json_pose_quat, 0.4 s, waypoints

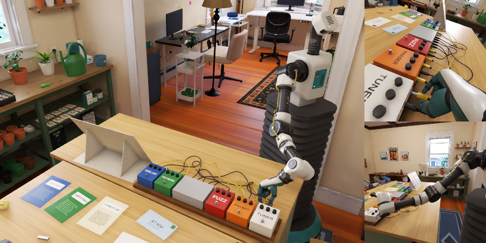R 424 -614 49, 24 -27 -93, -85 -52 -7, 8, tips 15 31 124, 16 63 125, 7 45 73, -10 40 66, -22 39 59. Base. Camera 1219 -1416 1051, -79 38 -48, 44 90 0
{"arm": {"position": [0.424, -0.614, 0.049], "rotation": [0.059, 0.855, -0.485, 0.174], "gripper": 0.008, "thumb": [0.015, 0.031, 0.124], "index": [0.016, 0.063, 0.125], "middle": [0.007, 0.045, 0.073], "ring": [-0.010, 0.040, 0.066], "little": [-0.022, 0.039, 0.059]}, "base": [0.000, 0.000, 0.000]}

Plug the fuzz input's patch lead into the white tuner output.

{"arm": {"position": [0.423, -0.614, 0.048], "gripper": 0.003, "thumb": [0.015, 0.036, 0.124], "index": [0.016, 0.058, 0.125], "middle": [0.007, 0.044, 0.074], "little": [-0.021, 0.039, 0.059]}}
